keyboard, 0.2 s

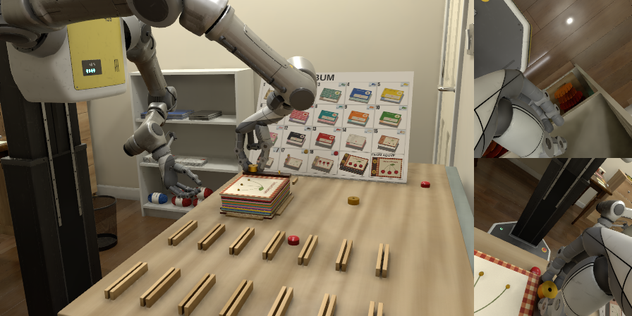R 30 275 997, 0 100 -1, -83 0 55, 19, tips 15 32 134, 26 68 136, 7 67 136, -11 44 71. L -150 446 1365, 87 34 -34, 32 -94 -12, 14, tips 16 -36 134, 25 -66 136, 6 -66 135, -11 -67 131. Base. Camera 1198, -1 25 97, 100 4 0

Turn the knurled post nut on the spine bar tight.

R> e22 x17 thumb 1 18 -5 index -2 -9 -3 middle -1 -8 -4 ring 0 0 -3 L> x1
